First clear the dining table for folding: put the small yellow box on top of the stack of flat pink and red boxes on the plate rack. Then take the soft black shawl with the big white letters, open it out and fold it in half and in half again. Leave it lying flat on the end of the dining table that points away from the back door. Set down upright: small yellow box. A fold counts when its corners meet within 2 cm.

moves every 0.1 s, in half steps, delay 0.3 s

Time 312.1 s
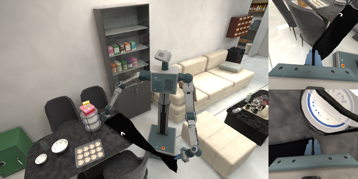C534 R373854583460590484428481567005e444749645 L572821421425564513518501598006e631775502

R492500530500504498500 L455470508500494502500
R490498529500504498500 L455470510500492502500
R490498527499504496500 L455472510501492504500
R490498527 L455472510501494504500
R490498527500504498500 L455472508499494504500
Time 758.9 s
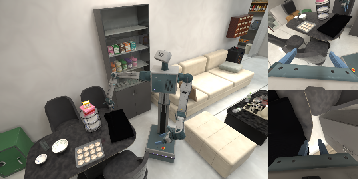C534 R400840640510592537481465592032e428710647 L536775440421556524546529584110e607775507

R440488468460490496500
R435490465459490501500
R428496461459492507500
R425500459460492513500
R425508457461494517500
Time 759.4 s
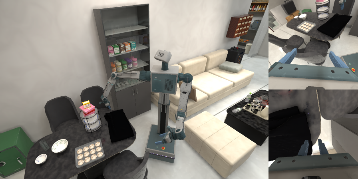C534 R386837633520597512467495594032e428712647 L536775440421556524546529584110e607775507

R433512455465496518500
R456510467476498513500
hold
R497498497497500503500
hold
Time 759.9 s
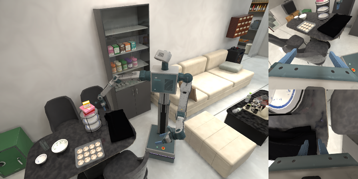C534 R370838623512598483461520590032e432727647 L536775440421556524546529584110e607775507

hold
R503498503502486508518
R503502505505472513500
R506502507508460517500
R508502507508456517500
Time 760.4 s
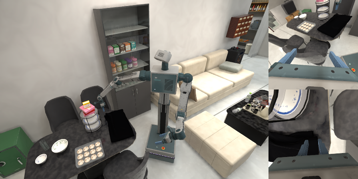C534 R367839621510597478460524589032e433731645 L536775440421556524546529584110e607775507

R509500504508456517500
R511500502508456517500
R513502501507456515500
R513502501505456513500
R513502501505456511500
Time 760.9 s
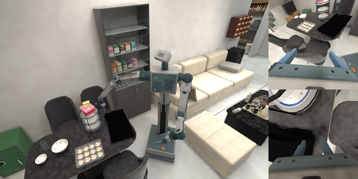C534 R367840622504599484436515576050e433727647 L536775440421556524546529584110e607775507

R514502499505456511500
R514502499504454509500
R514502499504454509500
R514502499504454507500
R512504499504454507500
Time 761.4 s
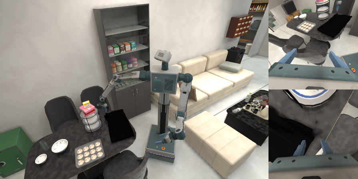C534 R369841622498599489414504550050e432723649 L536775440421556524546529584110e607775507

R511504502503454505500
R510504500503454505500
R508504500505454503500
R506504501505454503500
R505504503505454503500
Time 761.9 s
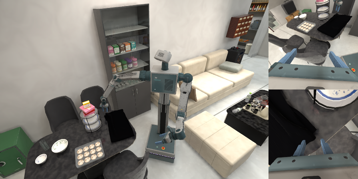C534 R372843621496600491402498521050e432722650 L536775440421556524546529584110e607775507

R505504503502454502500
R506506501502454502500
R506506501502456502500
R504504501502470502500
R502498502
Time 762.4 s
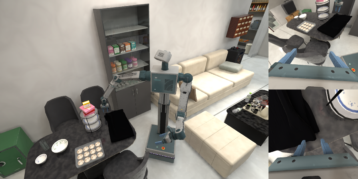C534 R373845621497600493402496482050e433725650 L536775440421556524546529584110e607775507

R502496502500496500500
hold
hold
R501514504500500498497
R499534504499500496500
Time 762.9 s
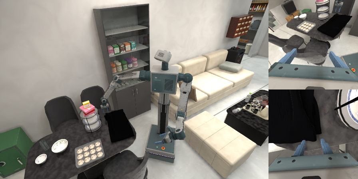C534 R373846621498600494407496463050e434727650 L536775440421556524546529584110e607775507

R501548504
R500546502
R502534502
R504522501500500500493
R509510502
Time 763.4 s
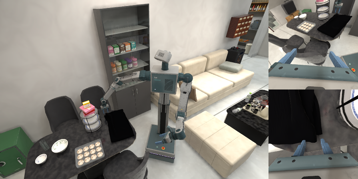C534 R373851622500600493407497462047e437736648 L536775440421556524546529584110e607775507

R509502504500500500493
R511498504
R511496504500500500490
R511494506500500500490
R511494506500500500503
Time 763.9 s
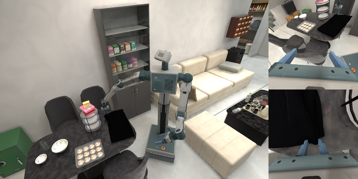C534 R373857622500600493407498462033e440743645 L536775440421556524546529584110e607775507

hold
hold
hold
hold
hold
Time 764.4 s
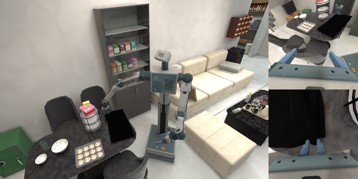C534 R375856623501600493407498462023e440741647 L536775440421556524546529584110e607775507

hold
R496496501500500500512
R492496500500500500524
R490496502
R493496504
R497500505
R500504502
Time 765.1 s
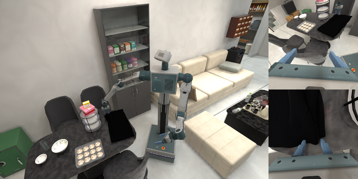C534 R374856623501600493407498462050e440742647 L536775440421556524546529584110e607775507

R502508502
R502508502
hold
hold
hold
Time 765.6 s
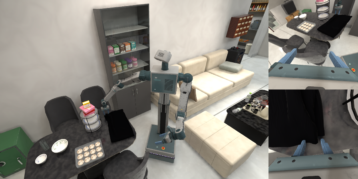C534 R373857623501600493407498462050e440744645 L536775440421556524546529584110e607775507

R499474506500502502506
R496452509498504502500
R500436508496510501500
R511438502493520497500
R516450499490530494500
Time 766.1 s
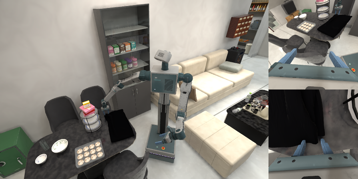C534 R373856623500600493407498463050e440744645 L536775440421556524546529584110e607775507

R514466497488538492500
R510480498486542493500
R506486499486544493500
R502490500489544494500
R500492502489544494500
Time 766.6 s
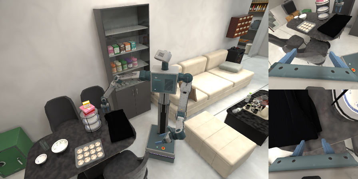C534 R374846623501599487402499481056e435728650 L536775440421556524546529584110e607775507

R500492502488546492500
R501494504488546492500
R499494504488544492500
R497496505488544492500
R497496505488544490500
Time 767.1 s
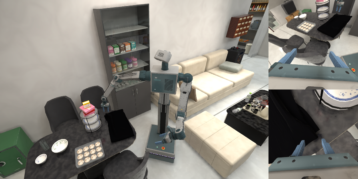C534 R374845623500598479401503512056e435726652 L536775440421556524546529584110e607775507

R499498504488544490500
R501498504488544490500
R501498504487542488500
R503498503487542487500
R502498502487542487500
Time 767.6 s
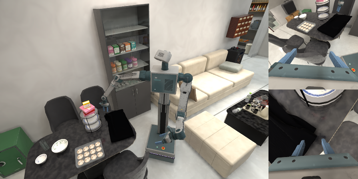C534 R373845624498595470412513547056e436727653 L536775440421556524546529584110e607775507

R505498503487542487500
R504498501486542485500
R504498501486542485500
R504500501486542483500
R504500501486540483500
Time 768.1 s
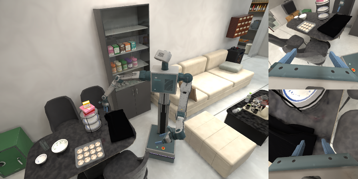C534 R373845624496592462434526570056e438729654 L536775440421556524546529584110e607775507

R506500499484540481500
R506500499484540481500
R506500499484538481500
R503502497486538481500
R503504497483538479500
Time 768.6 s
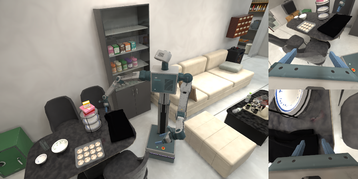C534 R373846624495588453463542583056e440733655 L536775440421556524546529584110e607775507

R501508496483538479500
R499514494481536480500
R496528493484530483500
R498540490487522488500
R502534489492512493500
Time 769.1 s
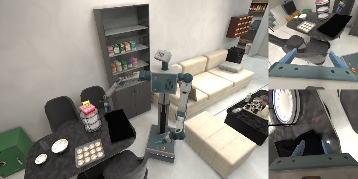C534 R374848624494583444495556583056e442738654 L536775440421556524546529584110e607775507

R505518493
hold
hold
hold
hold
